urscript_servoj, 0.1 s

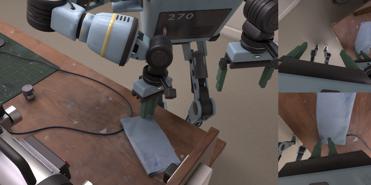R joints 136 44 -114 123 -98 79 -134, 450 -217 790, 10 -15 -98, 54 -82 18, 22. L joints 131 16 -85 93 -82 97 -102, 498 26 922, 0 0 -100, 0 -100 0, 110. Torso joints 310. Camera 1017 -307 1406, -73 8 -68, 11 99 0
servoj([2.3761, 0.7725, -1.9918, 2.1466, -1.7108, 1.3873, -2.3455]) # right
rq_move(205) # right
servoj([2.2903, 0.2879, -1.4841, 1.6302, -1.4306, 1.6876, -1.7842]) # left
rq_move(0) # left
set_torso([0.310])

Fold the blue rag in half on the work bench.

servoj([2.4117, 0.7778, -1.9620, 2.1606, -1.6631, 1.4205, -2.3501]) # right
